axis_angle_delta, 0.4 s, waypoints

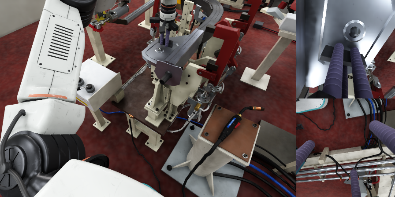R 444 -343 1103, 0 0 -100, 80 60 0, 116. L 741 372 971, 0 0 -100, -50 87 0, 18. Camera 117 42 1437, 49 34 -80, 57 -82 0

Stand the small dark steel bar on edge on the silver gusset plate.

right position: 0.0 0.0 0.0
left position: 0.0 0.0 -0.6; rotation: -0.03 -0.44 -0.90 0.5; gripper: 0.0
